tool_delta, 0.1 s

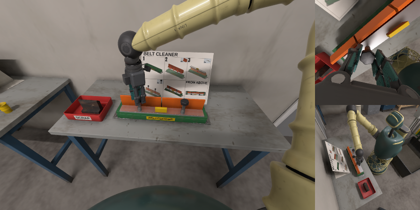R -92 345 436, -1 100 0, 51 0 -86, 37. Camera 1286, 0 66 75, 100 0 0

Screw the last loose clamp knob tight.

R500501500500501510490
